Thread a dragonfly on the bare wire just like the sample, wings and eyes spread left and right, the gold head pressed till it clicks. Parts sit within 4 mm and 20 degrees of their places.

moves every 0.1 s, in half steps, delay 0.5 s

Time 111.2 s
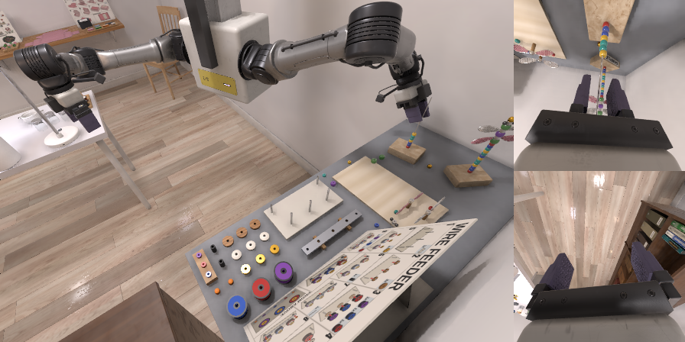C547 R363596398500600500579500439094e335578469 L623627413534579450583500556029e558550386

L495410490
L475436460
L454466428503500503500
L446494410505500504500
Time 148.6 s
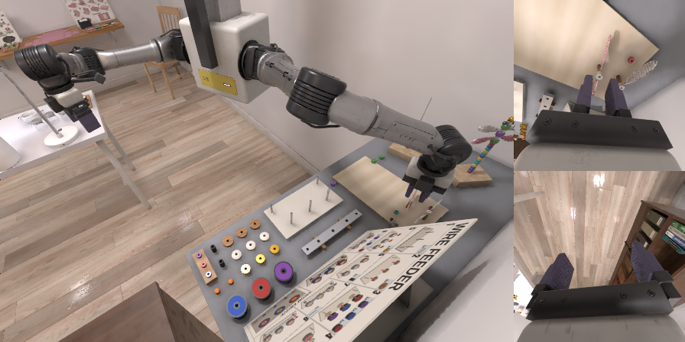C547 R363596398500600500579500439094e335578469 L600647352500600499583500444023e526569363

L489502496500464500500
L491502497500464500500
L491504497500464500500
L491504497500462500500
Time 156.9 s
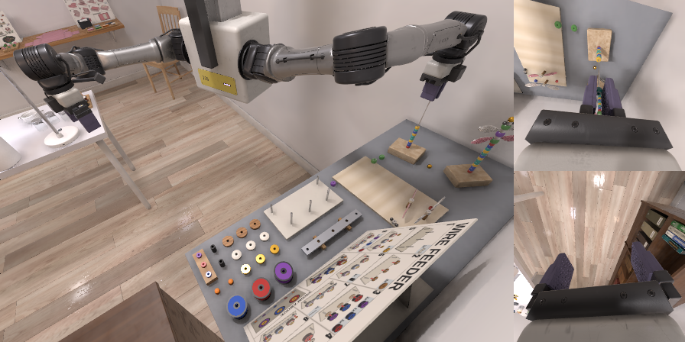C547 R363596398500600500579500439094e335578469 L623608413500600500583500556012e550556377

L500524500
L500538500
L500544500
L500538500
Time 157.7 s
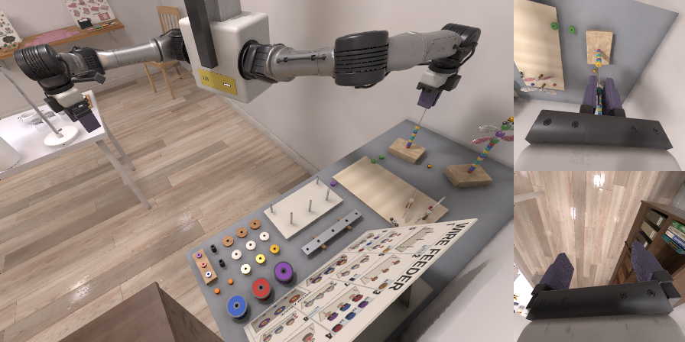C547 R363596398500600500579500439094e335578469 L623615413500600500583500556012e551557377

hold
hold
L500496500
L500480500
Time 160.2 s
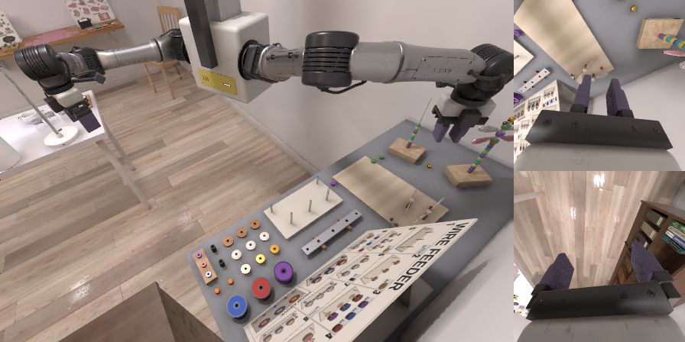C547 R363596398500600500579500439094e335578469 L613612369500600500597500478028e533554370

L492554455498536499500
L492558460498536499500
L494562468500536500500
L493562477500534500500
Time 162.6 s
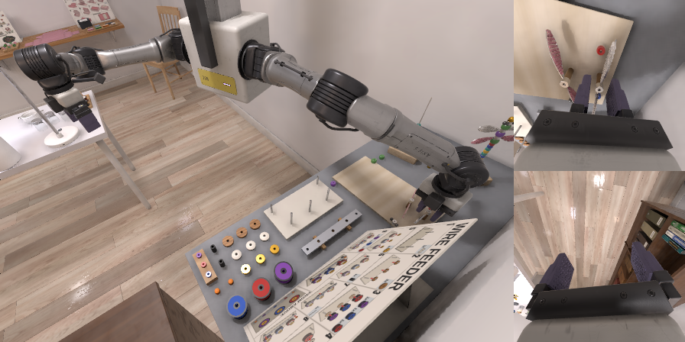C547 R362596398500600500579500439094e335578469 L608655342500600500557500418028e538573366

hold
hold
hold
L500500500500504500500
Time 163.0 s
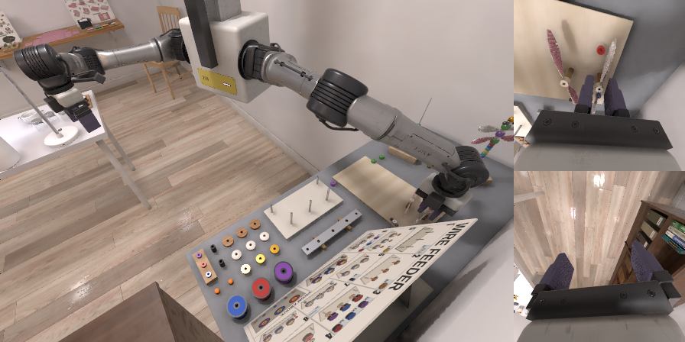C547 R363596398500600500579500439094e335578469 L608655342500600500557500418012e538573366

L500500500500510500500
L500502500500518500500
L500502500500524500500
L499500502500528500500
L499500502500526500500
L500502500500520500500
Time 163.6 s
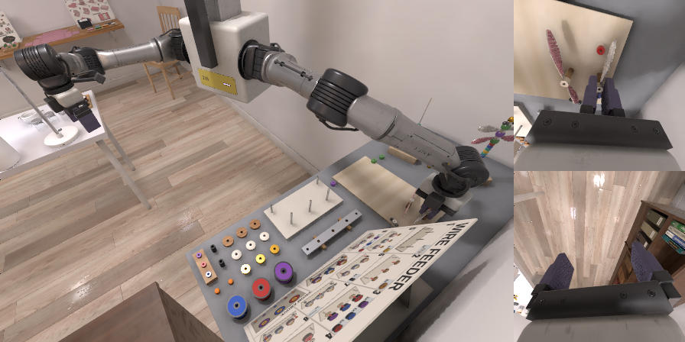C547 R363596398500600500579500439094e335578469 L608655342500600500555500416011e538573366

L500502500500514500517
L500500500500508500500
hold
hold
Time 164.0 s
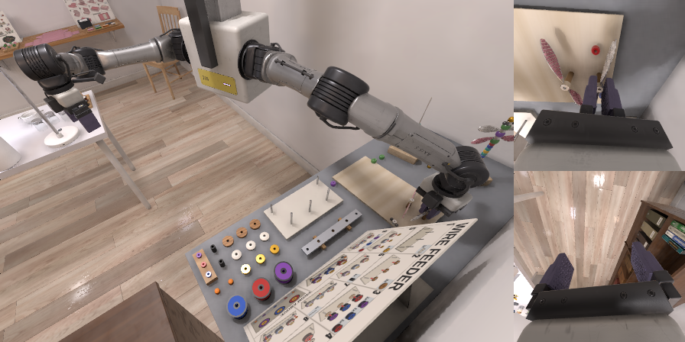C547 R363596398500600500579500439094e335578469 L608655342500600500541500409011e539572367

hold
hold
L500498500
L500480500
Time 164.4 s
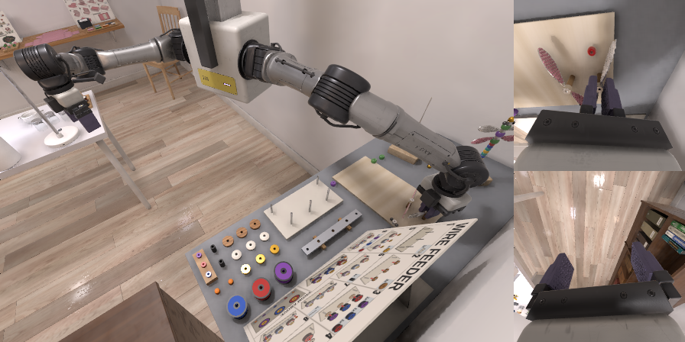C547 R363596398500600500579500439094e335578469 L608655342500600500530500405011e539572367

L500462500500498500500
L499458497499488502500
L497462495499478502500
L494472492500470500500
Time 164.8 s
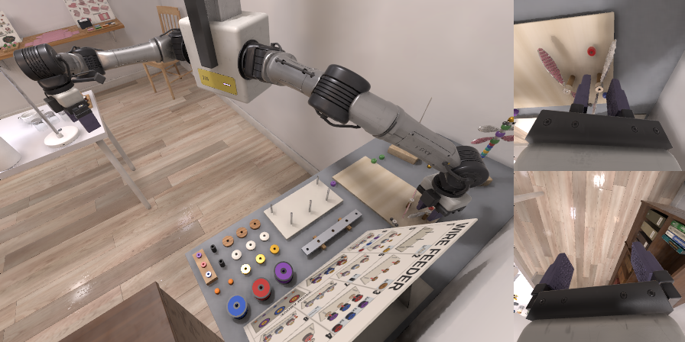C547 R363596398500600500579500439094e335578469 L608655342500600500530500405028e539572367

L492484491500464500500
L491492491500462500500
L491494489501462498500
L492494487500462500500
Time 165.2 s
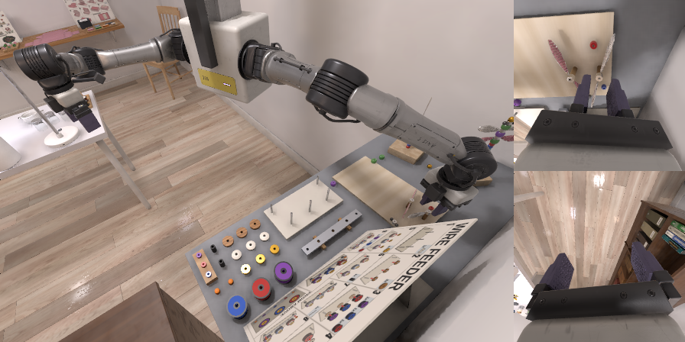C547 R363596398500600500579500439094e335578469 L608646341500600500538500408028e537568367

L490496486500464500500
L490500486500464500500
L490502486500462500500
L490502486500462500500
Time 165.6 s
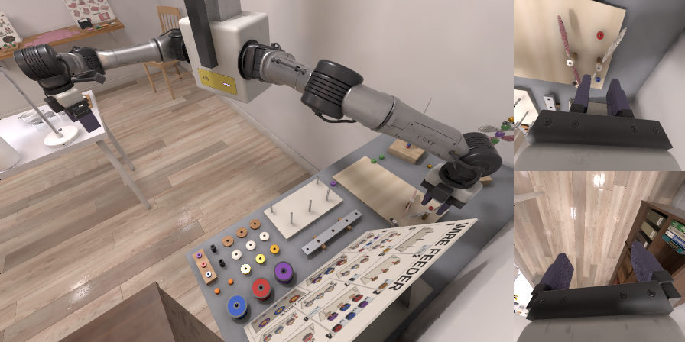C547 R363596398500600500579500439094e335578469 L606644340500600500560500420028e535568366

L490502486500464500500
L490504486500464500500
L489506488500462500500
L489506488500462500500
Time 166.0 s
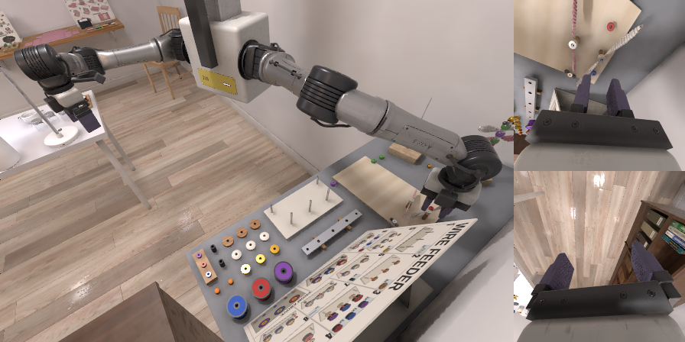C547 R363596398500600500579500439094e335578469 L604643336500600500580500440028e532570365

L491508489500464500500
L491508489500464500500
L491508489500466500500
L494510492500474500500
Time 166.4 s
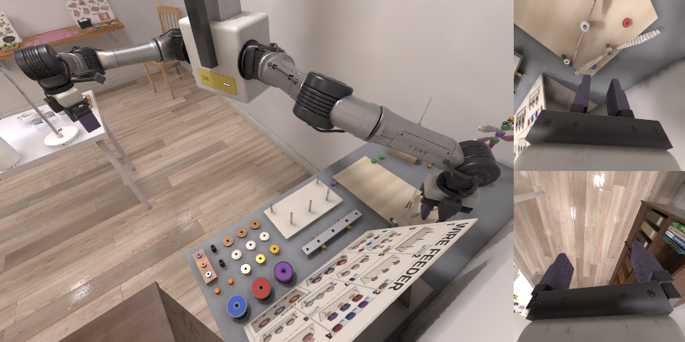C547 R363596398500600500579500439094e335578469 L601644333500600500594500465028e530572364

L496510494500482500500
L497506497
hold
hold
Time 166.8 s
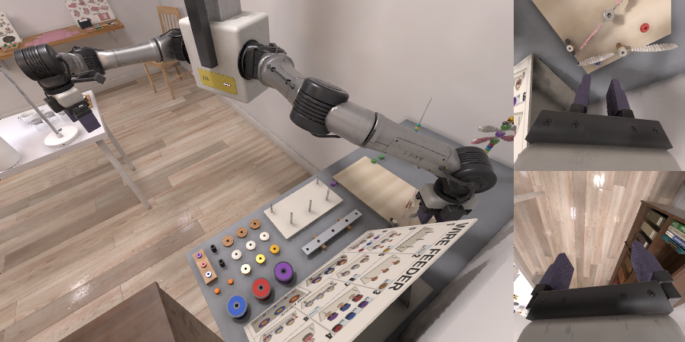C547 R363596398500600500579500439094e335578469 L599645331500600500600500493028e528575363

hold
L500482500
L500464500
L501444498
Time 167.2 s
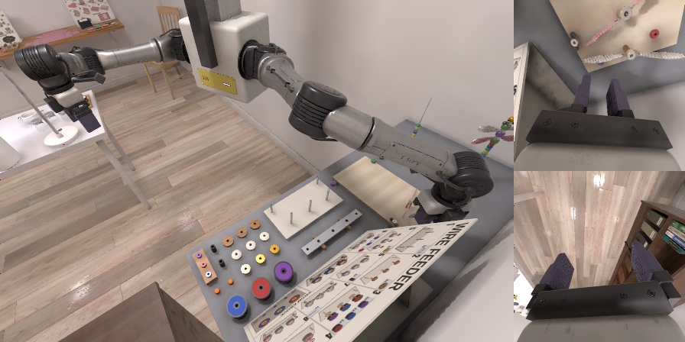C547 R363596398500600500579500439094e335578469 L598647330500600500600500504028e527577362

L500430500
L502438501
L502456501
L500478500
hold
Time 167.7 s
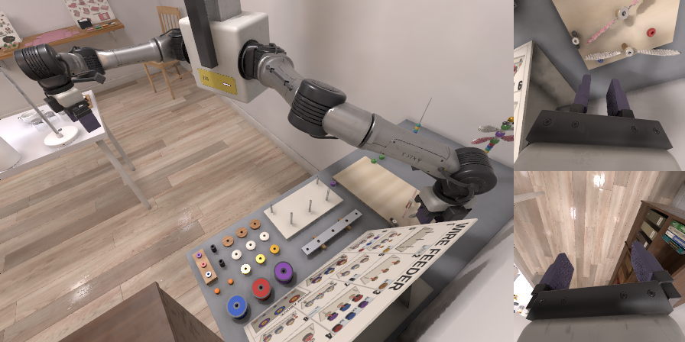C547 R363596398500600500579500439094e335578469 L598643330500600500600500504028e527575362

hold
hold
L500516500
L500536500498502499500
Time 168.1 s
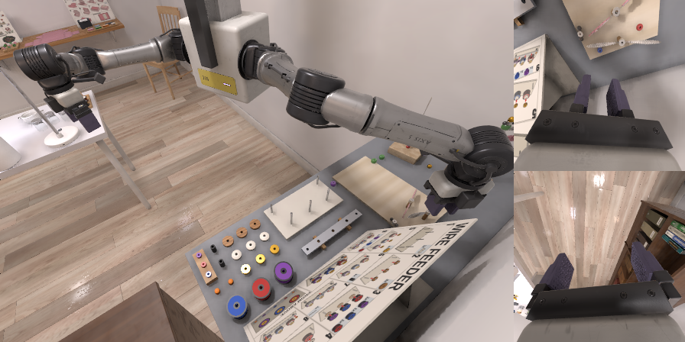C547 R363596398500600500579500439094e335578469 L599630330500600500600500504028e525568363

L499552502
L497560501500502500500
L498564499500504500500
L500562500500504500500e513524500
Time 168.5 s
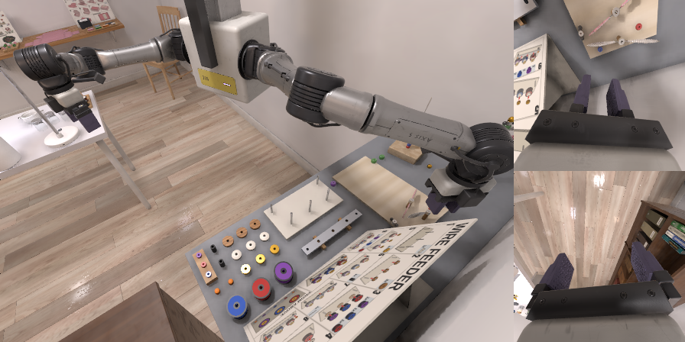C547 R363596398500600500579500439094e335578469 L599631330500600500600500504028e526569363

L499552502
L500540500
L500538500
L500536500
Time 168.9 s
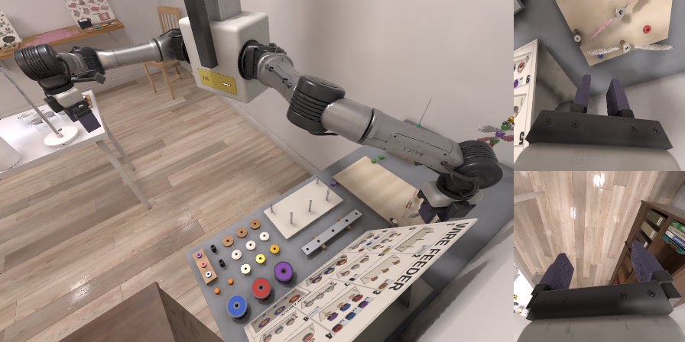C547 R363596398500600500579500439094e335578469 L598642330500600500600500502028e526573362

L500534500
L500532500
L500526500
L500518500
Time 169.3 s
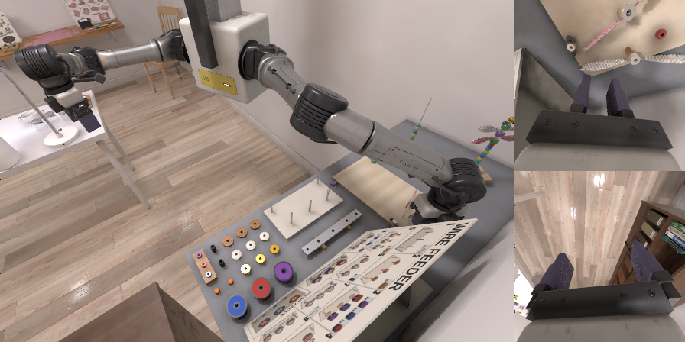C547 R363596398500600500579500439094e335578469 L598653330500600500600500501028e528578362

L500510500
hold
hold
L500500500500500500480
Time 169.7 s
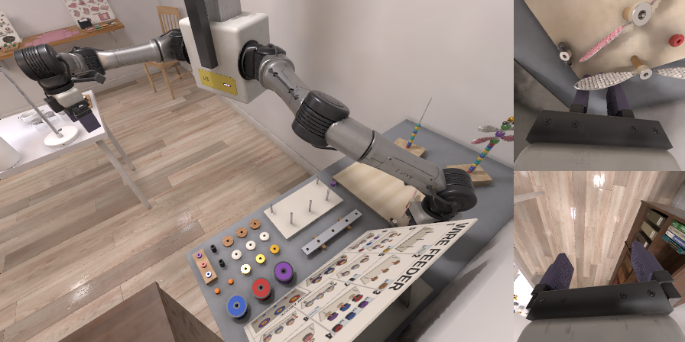C547 R363596398500600500579500439094e335578469 L598660330500600500600500501028e530583362

hold
hold
hold
hold
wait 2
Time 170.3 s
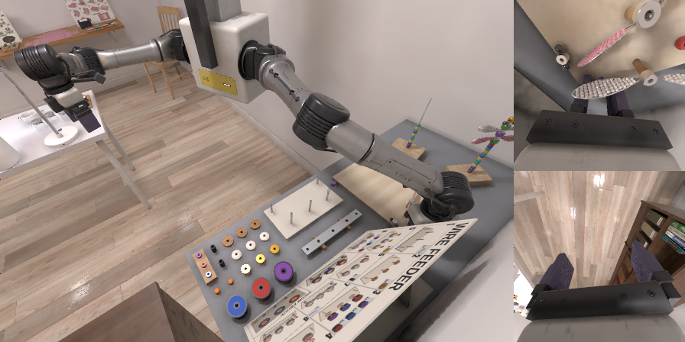C547 R363596398500600500579500439094e335578469 L598662330500600500600500501028e530584362

hold
L500482500
L500464500
L501454498
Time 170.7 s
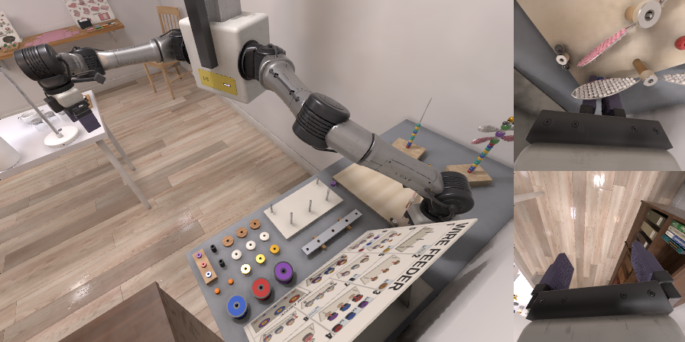C547 R363596398500600500579500439094e335578469 L598662330500600500600500501012e530584362

L501450498
L499448502
L501444504
L506436519500496500500
L514428540500490500500
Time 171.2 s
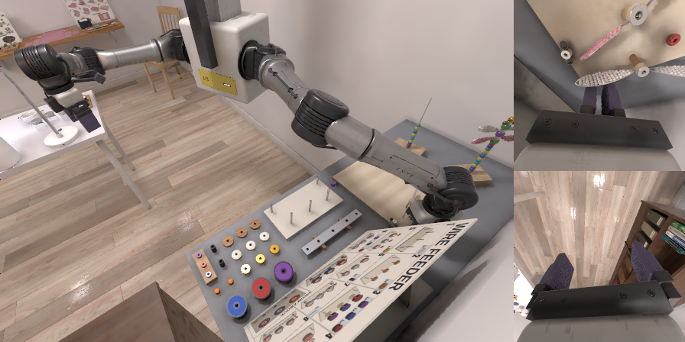C547 R363596398500600500579500439094e335578469 L598656330500600500600500501012e529581362

L522428560500484500500
L526430574502480501500
L528436581502480501500
L529440583500482500500
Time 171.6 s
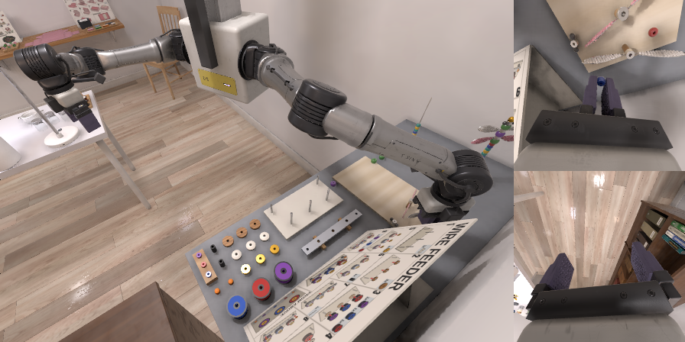C547 R362596398500600500579500439094e335578469 L599643332500600500600500502012e526573363

L530446586500482500500
L531448590502480501500
L532452593502480501500
L533454591500480500500
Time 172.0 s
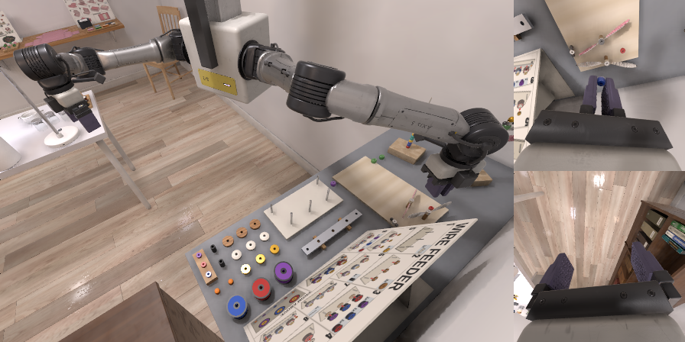C547 R363596398500600500579500439094e335578469 L603629345500600500599500514012e526565364

L533458591500480500500
L532460593502480501500e537482521
L532464595502482501500
L534468595500480500500
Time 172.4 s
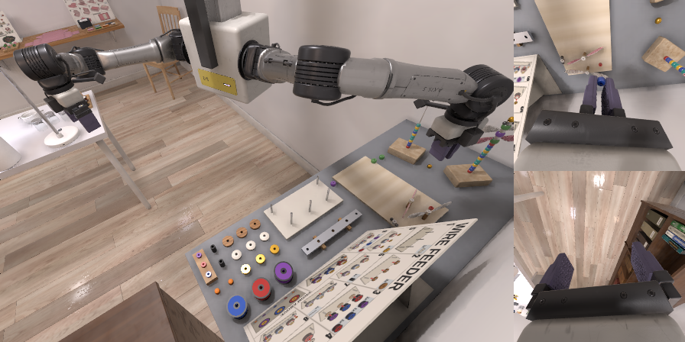C547 R363596398500600500579500439094e335578469 L610617364500600500596500528012e528558367

L534474595500480500500
L531480590501484498500
L525494570501490498500
L516504546
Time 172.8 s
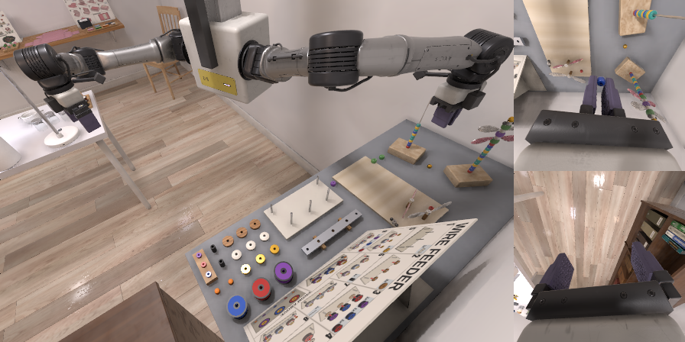C547 R363596398500600500579500439094e335578469 L617607385500600500591500542012e536554371

L508504522502498501500
L502502507
hold
hold
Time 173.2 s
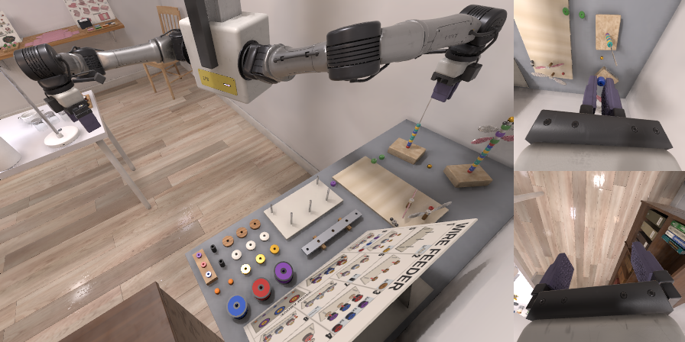C547 R363596398500600500579500439094e335578469 L624602405501600499584499554012e546553376

hold
L499504497
L499506497
L500508500
L500508500
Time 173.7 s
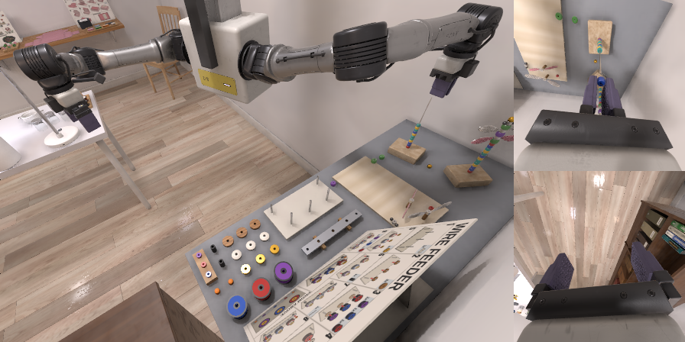C547 R363596398500600500579500439094e335578469 L626603409501600500583499555012e550555378

L500510500
L500510500
L500510500
L500510500
L500510500
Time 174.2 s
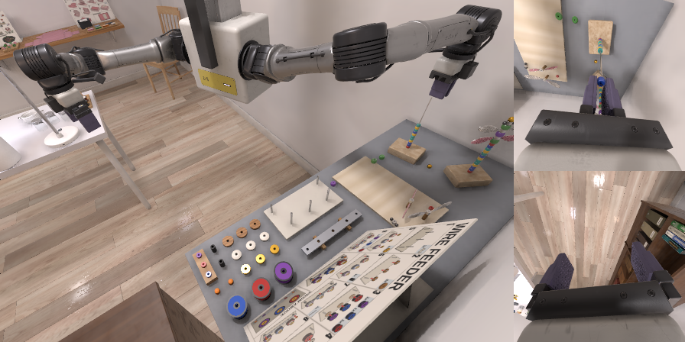C547 R363596398500600500579500439094e335578469 L626604409501600500583499555012e550555378

L500510500
L500510500
L500510500
hold
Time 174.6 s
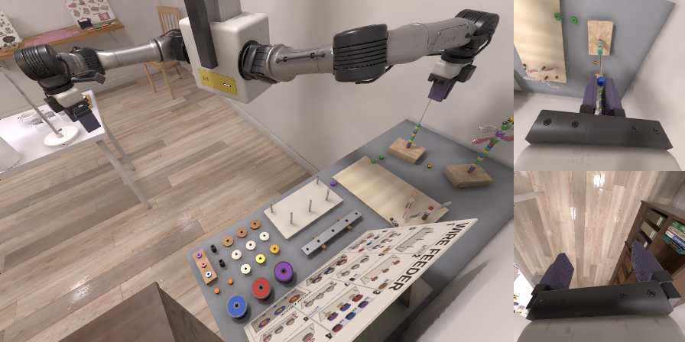C547 R363596398500600500579500439094e335578469 L626606409501600500583499555012e550555377

L500502500
hold
hold
L500510500
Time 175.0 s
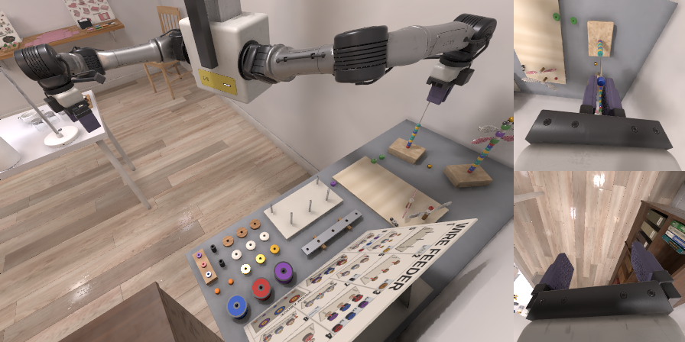C547 R363596398500600500579500439094e335578469 L626609409501600500583499555012e550556377

L500524500
L500538500
L500544500
L500538500
L500528500500500500517
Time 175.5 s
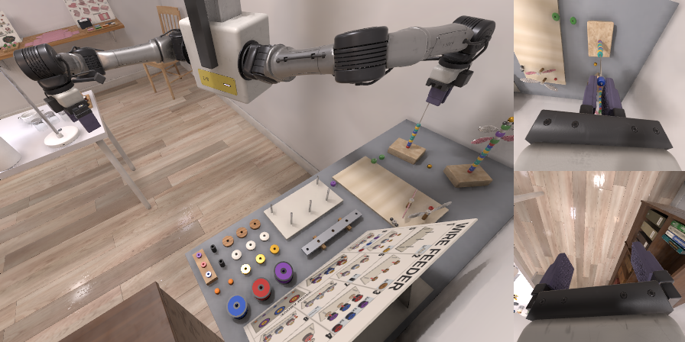C547 R363596398500600500579500439094e335578469 L626609409501600500583499555012e550556377

L500514500
L500504500
hold
hold
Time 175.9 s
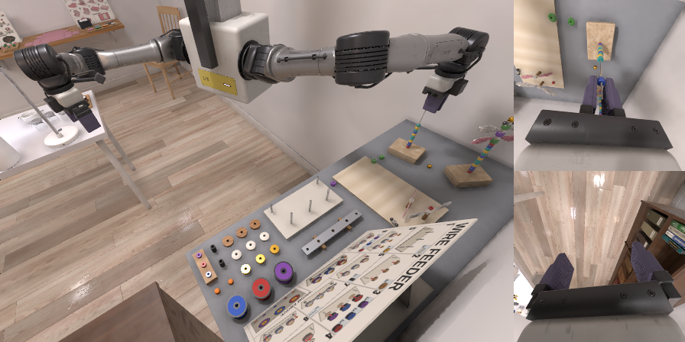C547 R363596398500600500579500439094e335578469 L626617409501600500583499555012e551558377

hold
L500498500
L500482500
L500464500
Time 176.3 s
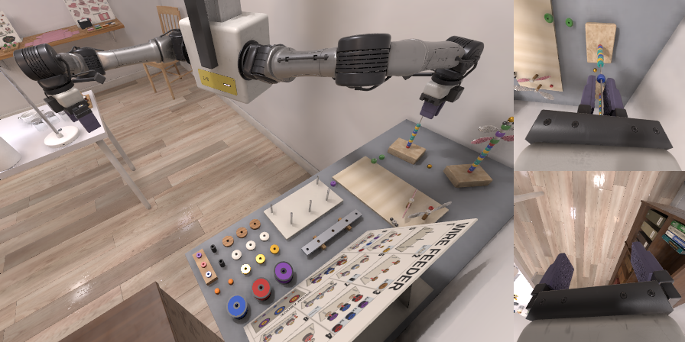C547 R363596398500600500579500439094e335578469 L626620409501600500583499555020e552559377

L501442498
L500428494
L496438469500502500500
L488462441500506500500
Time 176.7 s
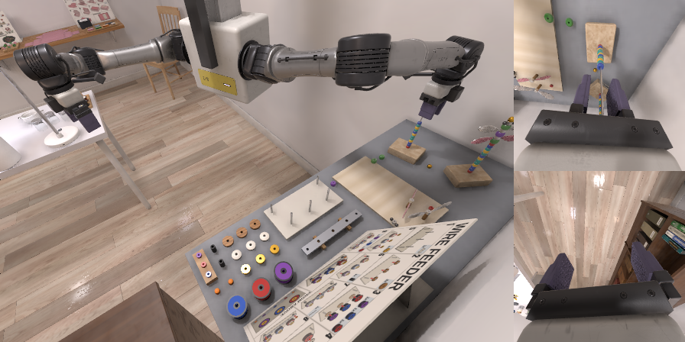C547 R363596398500600500579500439094e335578469 L626620409501600500583499555029e552559377

L484494421499510502500
L484520410499512502500
L486538409500512500500
L485546411500512500500
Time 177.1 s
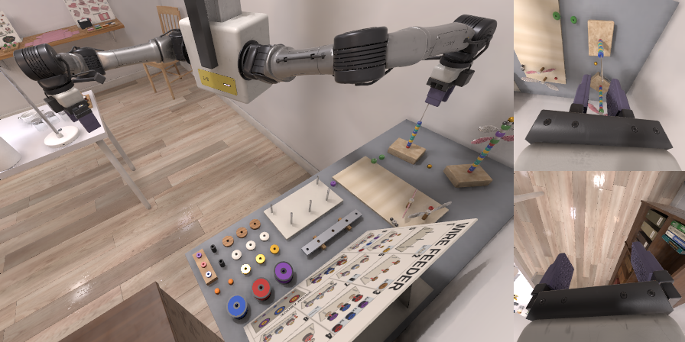C547 R363596398500600500579500439094e335578469 L626607408501600500583499555029e550556377

L484552417498512499500
L484556421498512499500
L487562424500514500500
L489566427500514500500
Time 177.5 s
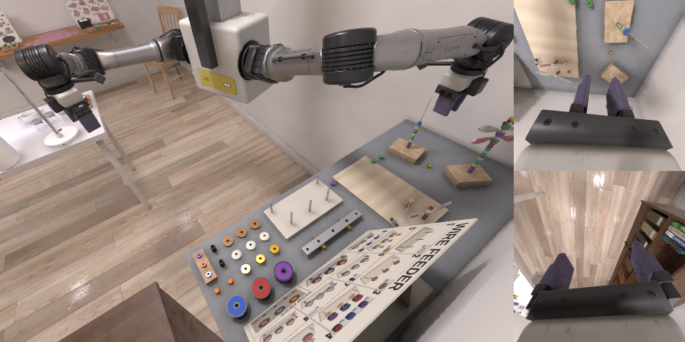C547 R363596398500600500579500439094e335578469 L622607390500600500587500549029e543555374

L487570430498512499500
L487574437498512499500
L490576446500512500500
L494574456500510500500
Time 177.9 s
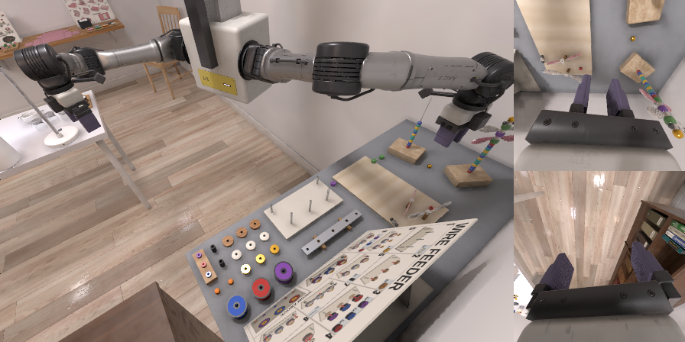C547 R363596398500600500579500439094e335578469 L619619372500600500592500540029e539559370

L495560471500506500500
L498542487
L499520496498502499500
hold
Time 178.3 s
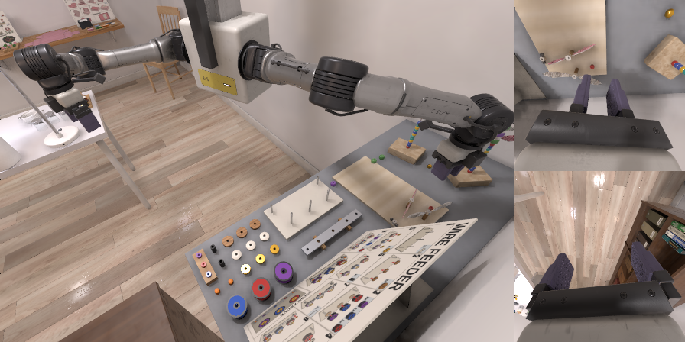C547 R362596398500600500579500439094e335578469 L616635357500600500595500531029e538566368

hold
L500500500
L500502500
L500508500
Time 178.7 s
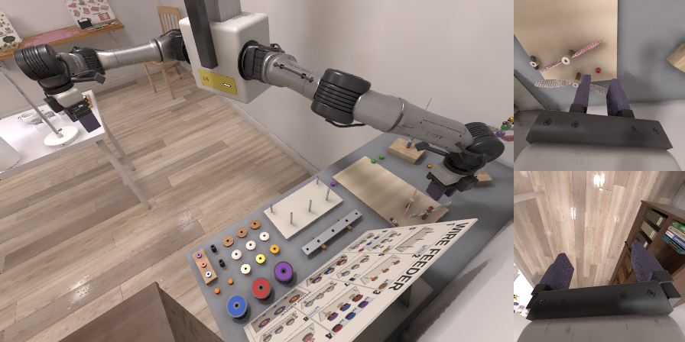C547 R363596398500600500579500439094e335578469 L616647351500600500596500527029e540573367

L500516500
L500524500
L500530500e512510502
L500534500e511508504
L500536500
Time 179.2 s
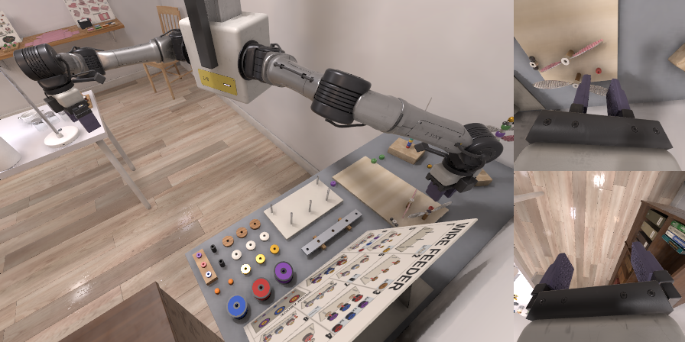C547 R363596398500600500579500439094e335578469 L616647351500600500596500527029e540573367

L500534500
L499530502
L500524500
L500518500
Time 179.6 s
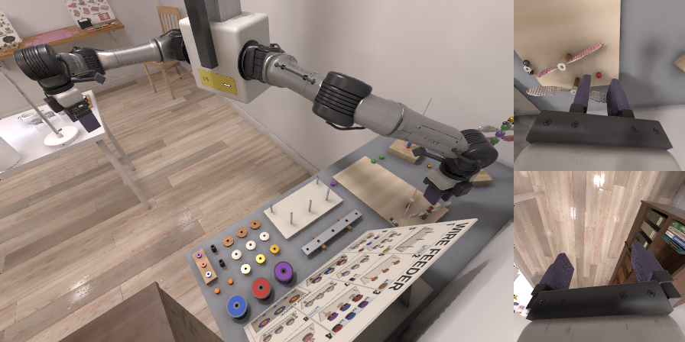C547 R363596398500600500579500439094e335578469 L616653351500600500596500527029e542575368

L500510500
hold
hold
L500500500500500500480
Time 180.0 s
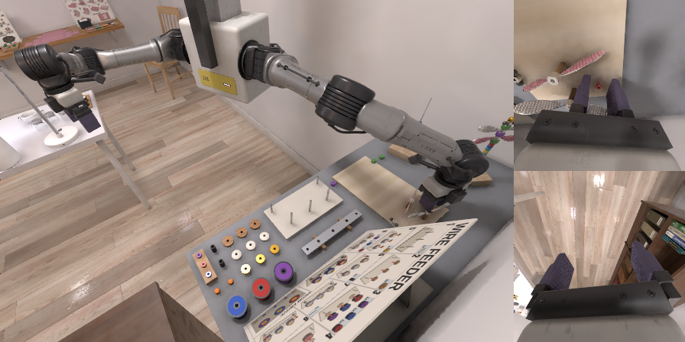C547 R363596398500600500579500439094e335578469 L615660351500600500596500527029e544578368

hold
hold
hold
hold
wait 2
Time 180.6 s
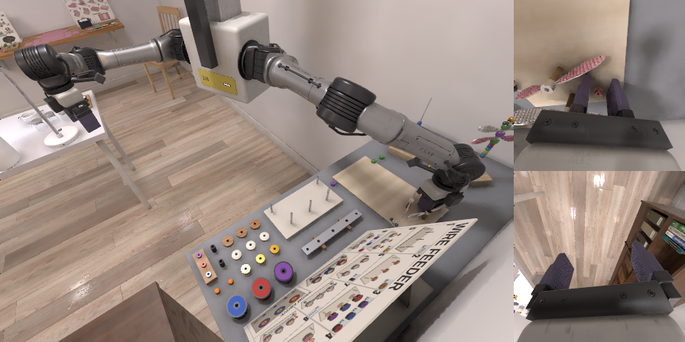C547 R363596398500600500579500439094e335578469 L616662351500600500596500527029e544579368

hold
L500484500
L500466500
L499456497
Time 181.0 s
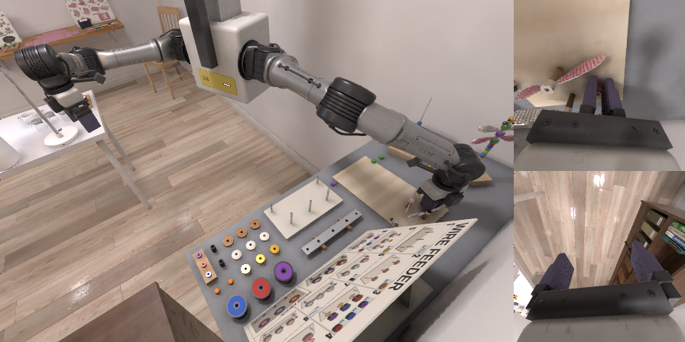C547 R363596398500600500579500439094e335578469 L616662351500600500596500527012e544579368

L501452498
L500450500
L501448503
L502438513500498500500
L503430528500494500500
